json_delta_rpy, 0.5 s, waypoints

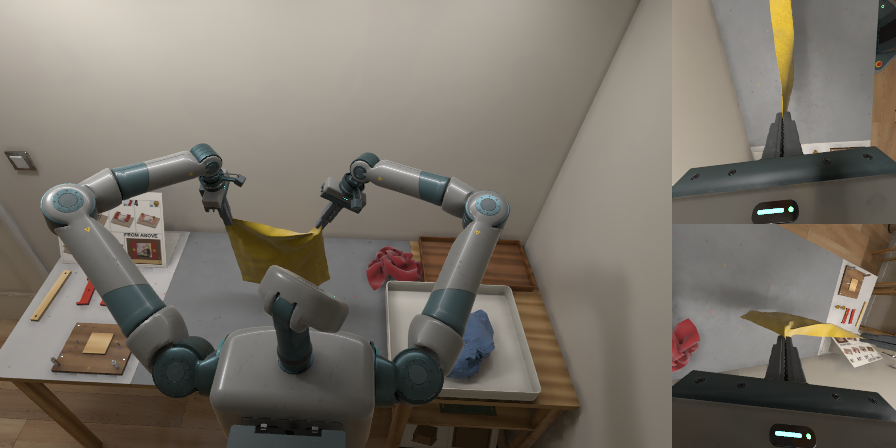R 607 -5 394, 0 49 -87, 0 87 49, 2. L 607 284 394, 13 -5 -99, -99 0 -13, 2. Base. Camera -355 -85 1349, 71 2 -70, 5 -100 2

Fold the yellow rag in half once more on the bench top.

{"right": {"position": {"x": -26.6, "y": 20.8, "z": -1.5}, "rotation": {"roll": 3.0, "pitch": -7.3, "yaw": -2.2}, "grip": 0.00}, "left": {"position": {"x": 41.5, "y": 12.9, "z": -6.1}, "rotation": {"roll": 2.6, "pitch": -1.4, "yaw": -13.2}, "grip": 0.00}}
